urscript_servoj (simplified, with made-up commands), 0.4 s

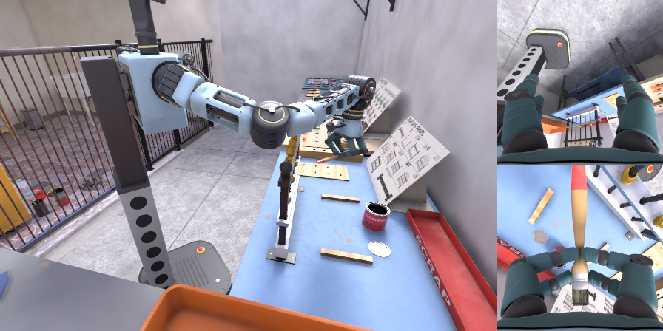R joints 53 56 -35 71 64 -109 -85, 497 -469 260, -10 1 -100, 6 100 0, 1, tips 19 -9 108, 19 8 108, -19 17 108, -19 -17 108. L joints 55 107 -61 107 -60 81 1, 341 438 304, 1 -38 -93, 100 3 0, 112, tips 18 66 131, 19 -66 131, -19 -66 131, -19 66 131. Torso joints 756. Base. Camera -113 -924 618, 44 77 -47, 86 -51 -3
right: servoj([0.9272, 0.9760, -0.6158, 1.2306, 1.1114, -1.9016, -1.4760])
right: rq_move(253)
right: set_thumb([0.019, -0.009, 0.108])
right: set_index([0.019, 0.008, 0.108])
right: set_middle([-0.019, 0.017, 0.108])
right: set_ring([-0.019, -0.017, 0.108])
left: servoj([0.9520, 1.8612, -1.0670, 1.8669, -1.0446, 1.4163, 0.0137])
left: rq_move(0)
left: set_thumb([0.018, 0.066, 0.131])
left: set_index([0.019, -0.066, 0.131])
left: set_middle([-0.019, -0.066, 0.131])
left: set_ring([-0.019, 0.066, 0.131])
set_torso([0.756])
set_base([0.000, 0.000, 0.0000])

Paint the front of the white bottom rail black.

right: servoj([1.3589, 1.0225, -0.9212, 1.1898, 1.2916, -2.0500, -1.4285])
right: rq_move(255)
right: set_thumb([0.019, 0.001, 0.099])
right: set_index([0.019, -0.006, 0.092])
right: set_middle([-0.019, -0.001, 0.094])
right: set_ring([-0.019, 0.000, 0.095])
left: servoj([0.9509, 1.8621, -1.0668, 1.8673, -1.0439, 1.4154, 0.0128])
set_base([0.000, 0.000, -0.0001])
